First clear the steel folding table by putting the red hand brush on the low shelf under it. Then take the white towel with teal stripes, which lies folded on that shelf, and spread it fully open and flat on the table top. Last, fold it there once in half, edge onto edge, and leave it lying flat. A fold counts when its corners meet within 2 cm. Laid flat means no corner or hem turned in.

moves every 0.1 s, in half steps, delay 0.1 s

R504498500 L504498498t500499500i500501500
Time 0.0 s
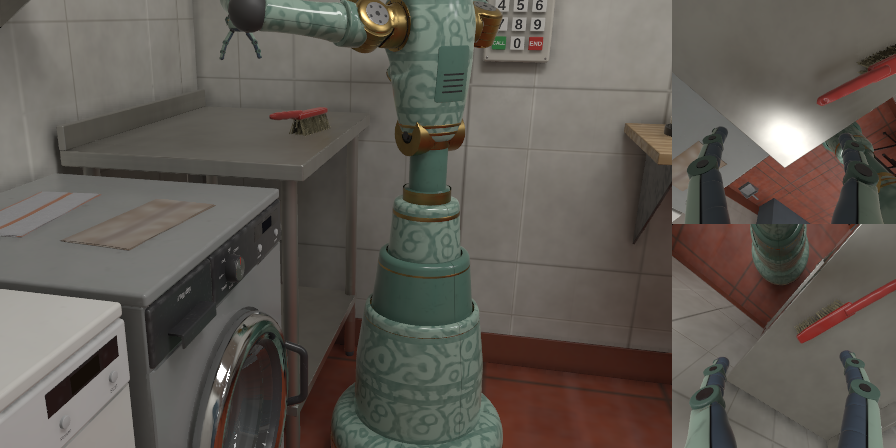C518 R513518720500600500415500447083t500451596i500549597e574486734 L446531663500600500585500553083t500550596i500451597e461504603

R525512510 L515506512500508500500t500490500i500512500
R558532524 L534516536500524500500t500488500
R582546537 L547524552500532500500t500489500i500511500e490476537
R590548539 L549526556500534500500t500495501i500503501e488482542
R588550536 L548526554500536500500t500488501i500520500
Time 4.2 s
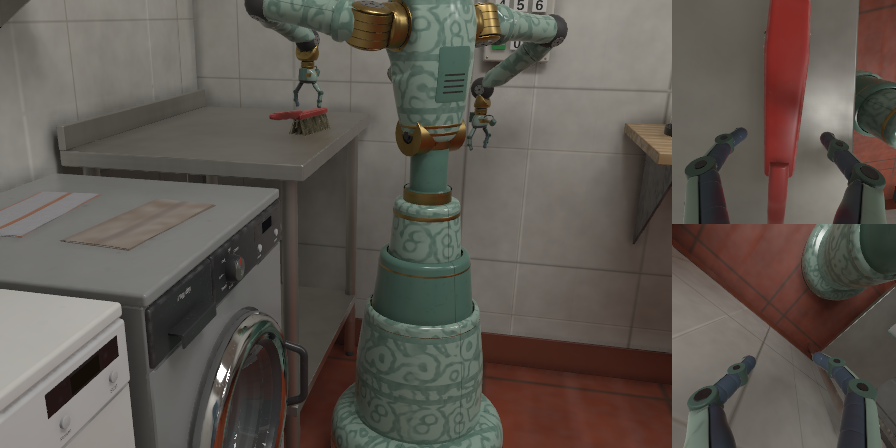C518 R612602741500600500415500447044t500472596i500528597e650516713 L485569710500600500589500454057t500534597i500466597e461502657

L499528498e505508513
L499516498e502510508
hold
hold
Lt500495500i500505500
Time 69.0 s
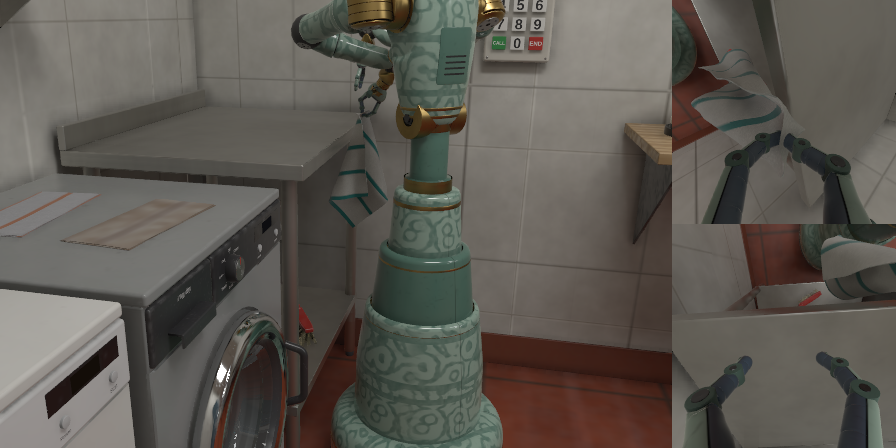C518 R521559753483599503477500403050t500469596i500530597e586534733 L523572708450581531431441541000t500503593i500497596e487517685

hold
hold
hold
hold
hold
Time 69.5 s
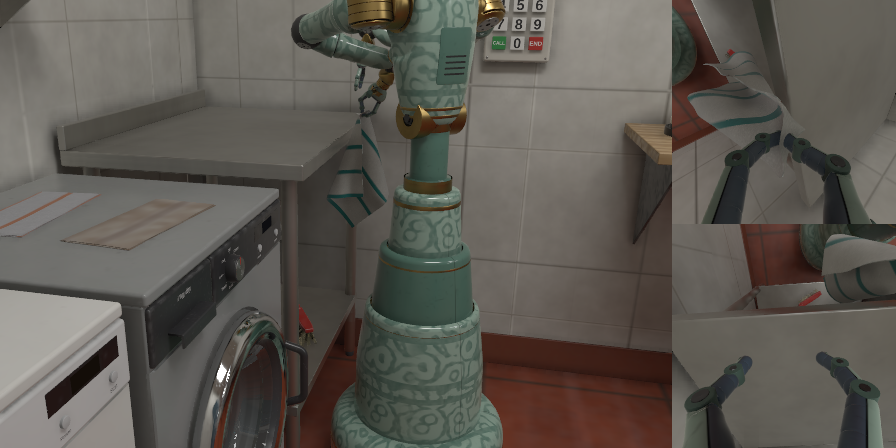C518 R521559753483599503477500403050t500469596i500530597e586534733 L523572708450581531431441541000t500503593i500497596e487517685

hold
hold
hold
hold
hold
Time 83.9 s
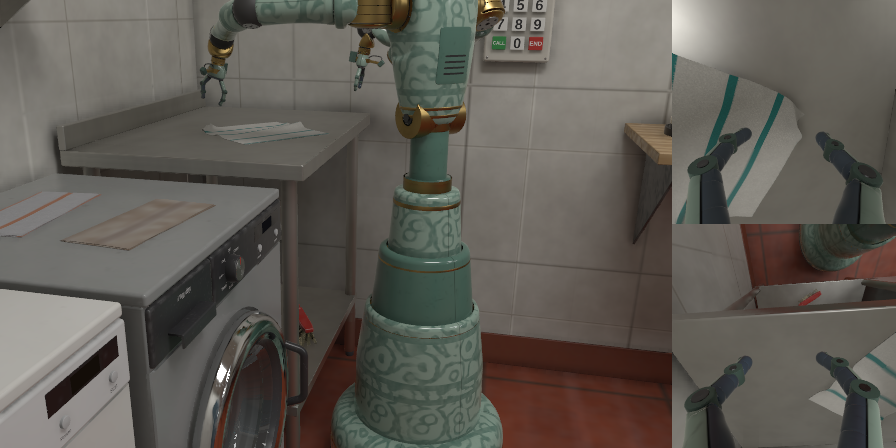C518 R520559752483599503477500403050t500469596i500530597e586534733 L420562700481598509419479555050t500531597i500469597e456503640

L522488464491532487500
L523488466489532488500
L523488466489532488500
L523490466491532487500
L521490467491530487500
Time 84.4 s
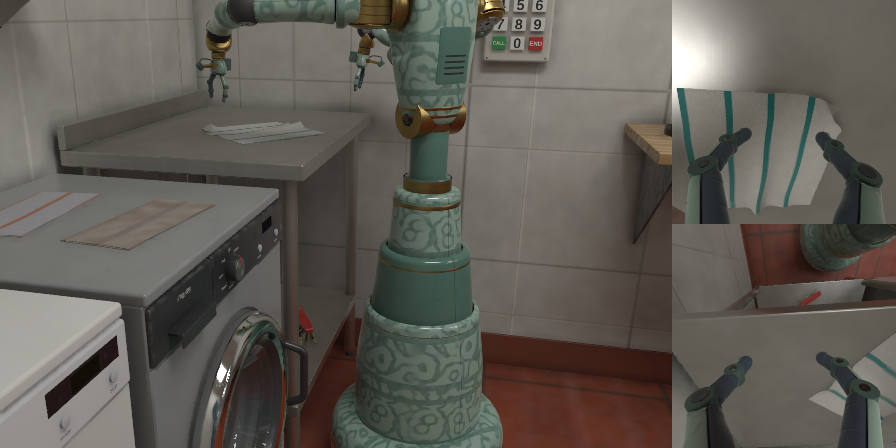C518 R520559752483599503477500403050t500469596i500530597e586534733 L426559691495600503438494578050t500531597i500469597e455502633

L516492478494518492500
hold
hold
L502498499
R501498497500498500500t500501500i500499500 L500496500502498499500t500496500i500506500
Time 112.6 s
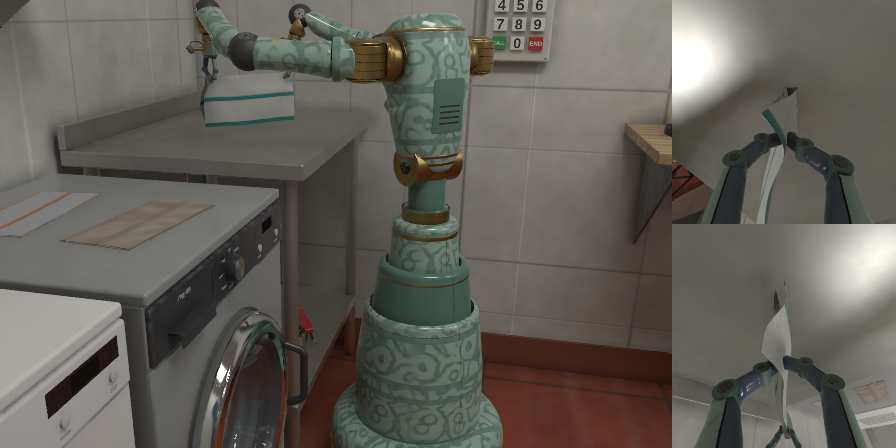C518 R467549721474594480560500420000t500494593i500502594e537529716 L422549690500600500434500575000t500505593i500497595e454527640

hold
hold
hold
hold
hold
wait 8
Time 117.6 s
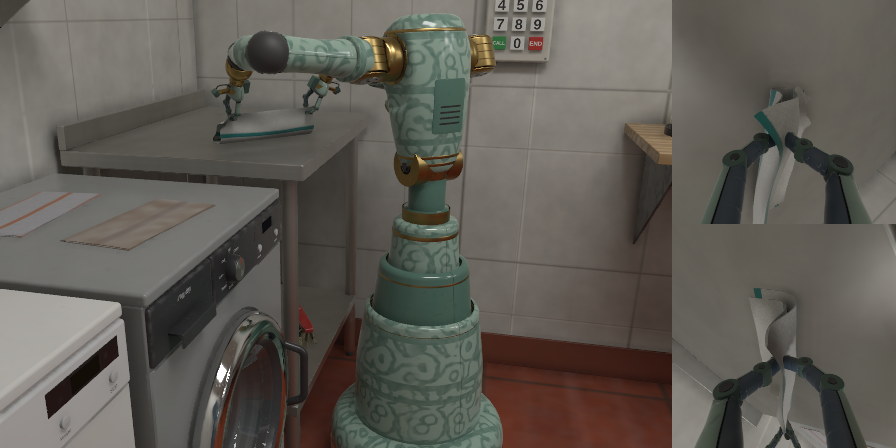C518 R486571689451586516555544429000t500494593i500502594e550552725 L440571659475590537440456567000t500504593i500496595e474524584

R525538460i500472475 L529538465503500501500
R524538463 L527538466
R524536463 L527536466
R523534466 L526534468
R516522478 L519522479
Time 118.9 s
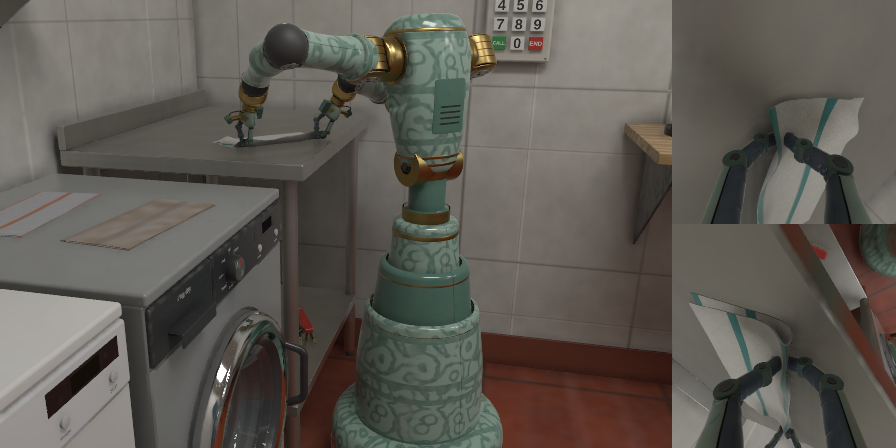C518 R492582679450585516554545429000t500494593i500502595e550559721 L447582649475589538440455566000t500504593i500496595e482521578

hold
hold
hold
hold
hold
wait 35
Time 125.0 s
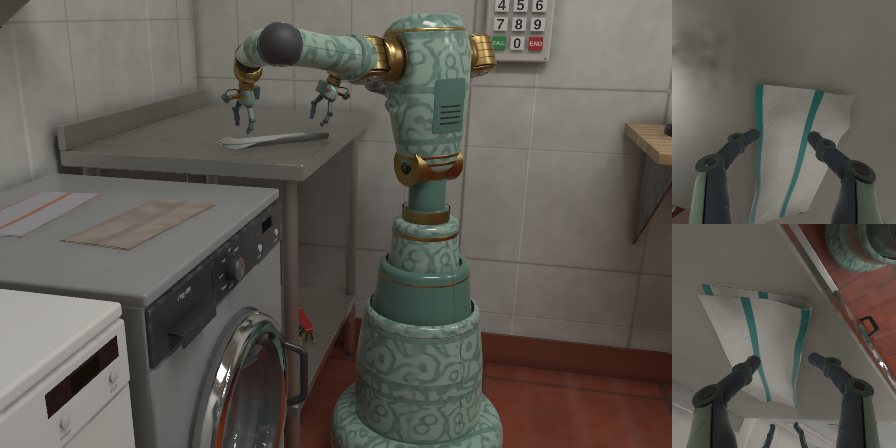C518 R490569679464593496559519422037t500476596i500524596e547553722 L447569650489598516436480574036t500524596i500477597e476521583

R459464543480500488500 L477464555480500488500
R451466552483500489500 L471466567480500488500
R444468558483500489500 L471468574483500489500
R447470554485500492500 L471470571486500489500
R468480534491500496500 L484480544490500494500
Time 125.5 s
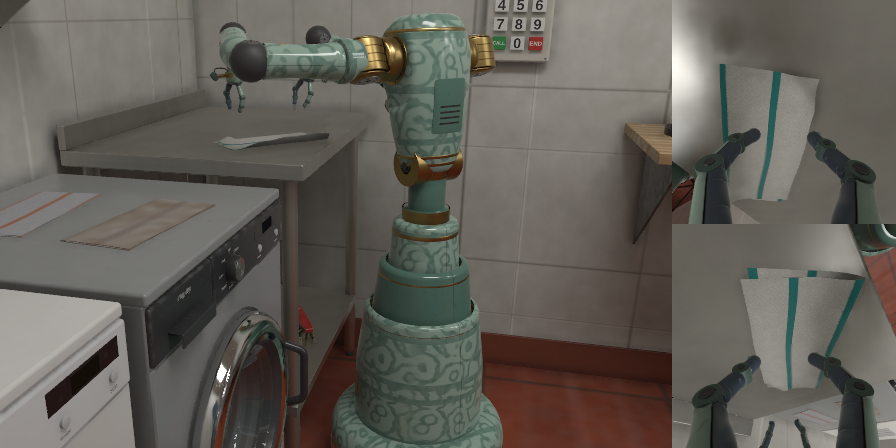C518 R477561692473595482560502420037t500476596i500524596e543545721 L439561667499600502435498576036t500524596i500477597e458532607

R492492511 L498492514
hold
hold
R530494509t500494500i500506500 L489498488501494502500t500506500i500494500
R557486518t500488500i500512500 L479498477500490500500t500512500i500488500
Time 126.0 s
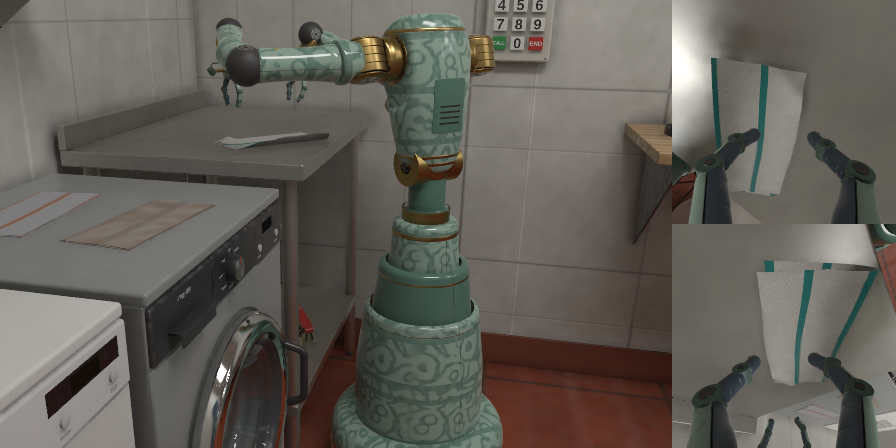C518 R478560694474595481560500420039t500475596i500525596e544545722 L437560668500600500433500575038t500525596i500476597e458533609

R569482521 L476496472500488500500
R570482518i500507500e546494541 L475496470500488500500
R568482519e552482545 L465496459501484502500
R569482521e557474545 L456496449500480500500
R568482519 L451496444498476501500
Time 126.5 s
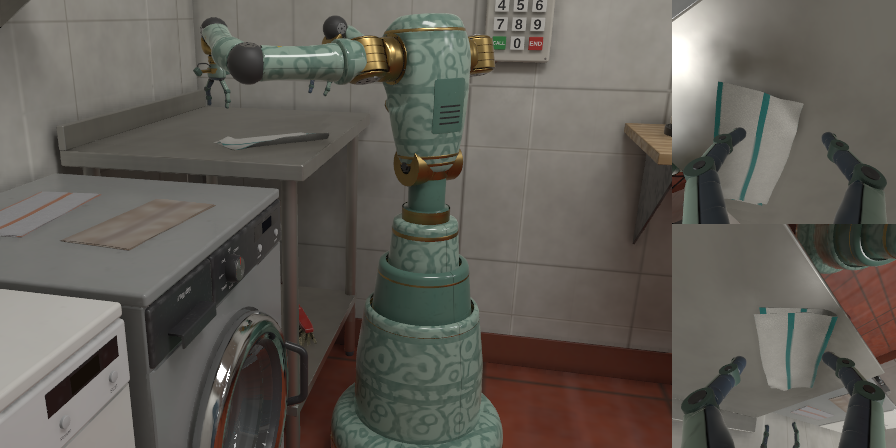C518 R495556700473594481560501420060t500464596i500535597e558543734 L428560658500600500424500565060t500535596i500465597e460531604

R568482519 L451496444498476501500
R568482519e555484528 L451496444500478500500
R564484519e559476528 L453496448501478502500
R542490512 L472496467501486502500
L492496488
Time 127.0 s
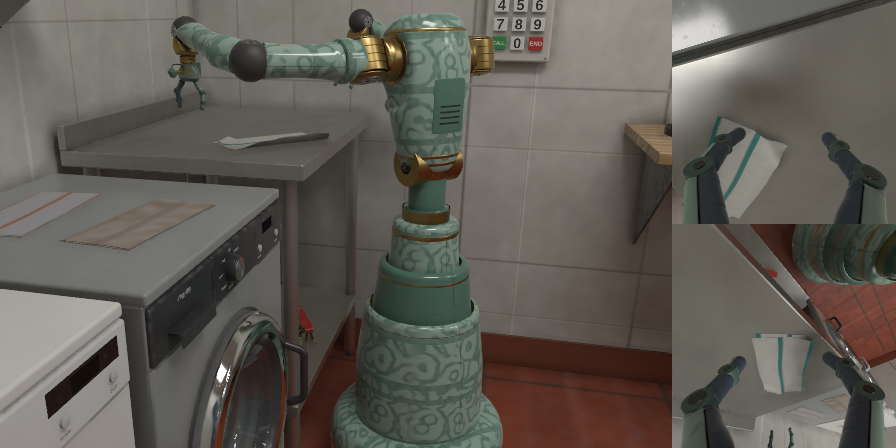C518 R511552705473594481560501420060t500464596i500535597e572539741 L416559645500600500413500549060t500536596i500465597e461530602

L501498497
hold
hold
hold
hold
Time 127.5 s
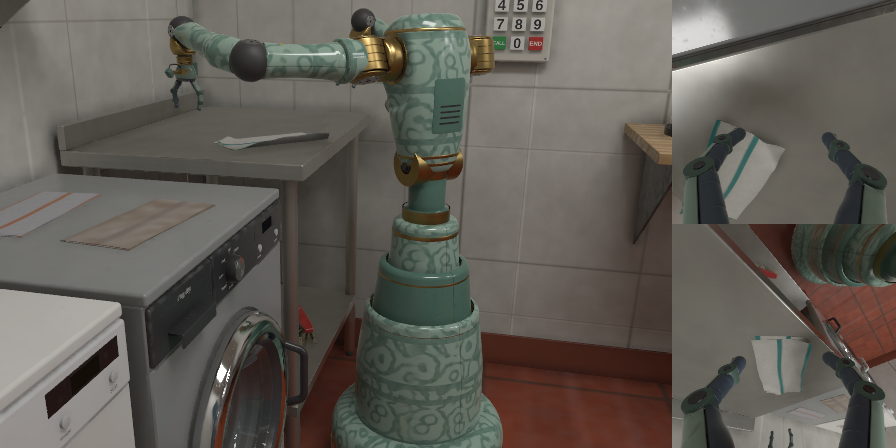C518 R511552705474595481560500420060t500464596i500535597e572539741 L416559645500600500413500549060t500536596i500465597e461530602

hold
hold
hold
hold
hold
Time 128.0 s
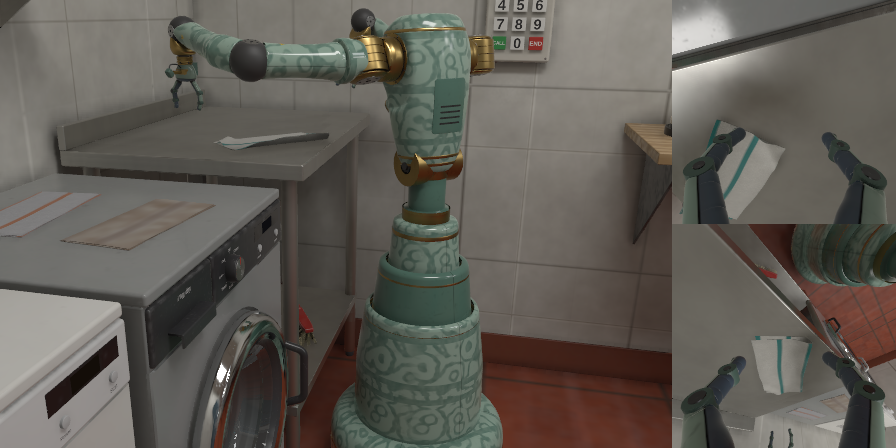C518 R511552705474595481560500420060t500464596i500535597e572539741 L416559645500600500413500549060t500536596i500465597e461530602

done
